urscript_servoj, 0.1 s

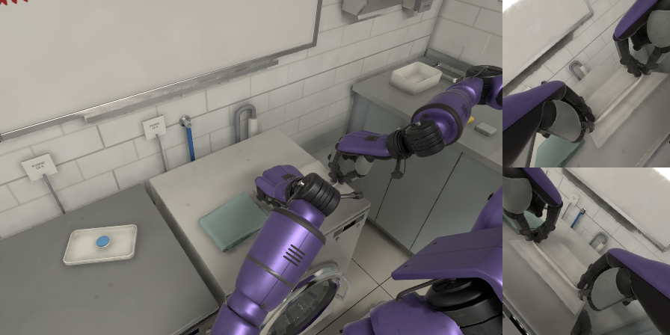R joints 83 27 -92 132 30 -92 89, 615 -20 37, 18 4 -98, 95 24 18, 0, tips 30 76 215, 43 99 220, 10 95 218, -18 75 98, -39 73 89. L joints 38 47 -40 142 29 -88 49, 621 245 40, 18 -4 -98, -95 24 -18, 0, tips 30 -76 215, 42 -98 220, 11 -95 218, -17 -75 98, -38 -73 89. Torso joints 406. Camera 60 766 898, 61 -43 -67, -57 -82 1
servoj([1.4545, 0.4716, -1.6017, 2.3008, 0.5261, -1.6028, 1.5580]) # right
rq_move(255) # right
set_thumb([0.030, 0.076, 0.215]) # right
set_index([0.043, 0.099, 0.220]) # right
set_middle([0.010, 0.095, 0.218]) # right
set_ring([-0.018, 0.075, 0.098]) # right
set_little([-0.039, 0.073, 0.089]) # right
servoj([0.6649, 0.8271, -0.7060, 2.4720, 0.5013, -1.5404, 0.8632]) # left
rq_move(255) # left
set_thumb([0.030, -0.076, 0.215]) # left
set_index([0.042, -0.098, 0.220]) # left
set_middle([0.011, -0.095, 0.218]) # left
set_ring([-0.017, -0.075, 0.098]) # left
set_little([-0.038, -0.073, 0.089]) # left
set_torso([0.406])

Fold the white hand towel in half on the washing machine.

servoj([1.4563, 0.4690, -1.5859, 2.2927, 0.5756, -1.6028, 1.5485]) # right
set_thumb([0.027, 0.076, 0.215]) # right
set_index([0.041, 0.094, 0.218]) # right
set_middle([0.010, 0.095, 0.217]) # right
set_ring([-0.018, 0.074, 0.105]) # right
set_little([-0.038, 0.071, 0.095]) # right
servoj([0.6829, 0.8197, -0.7018, 2.4612, 0.5486, -1.5712, 0.8597]) # left
set_thumb([0.027, -0.076, 0.214]) # left
set_index([0.041, -0.094, 0.218]) # left
set_middle([0.010, -0.094, 0.217]) # left
set_ring([-0.017, -0.073, 0.104]) # left
set_little([-0.036, -0.070, 0.098]) # left
